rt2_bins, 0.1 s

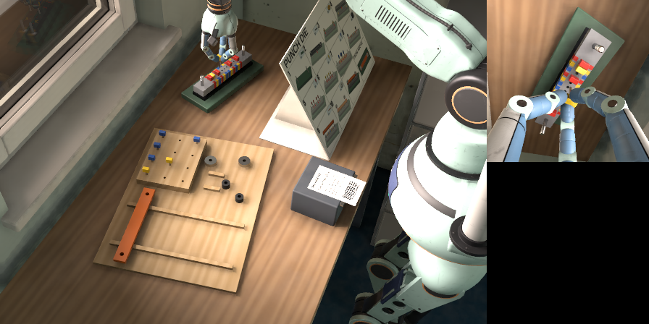R 635 -191 114, -1 0 -100, 96 -29 -1, 6, tips 0 -10 146, 10 5 147, -10 5 146. Base. Camera 85 963 1149, 25 -61 -75, -92 -40 1

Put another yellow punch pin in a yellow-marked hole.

0 128 129 126 128 128 128 255 128 128 128 128 128 128 128 128 128 128 128 128
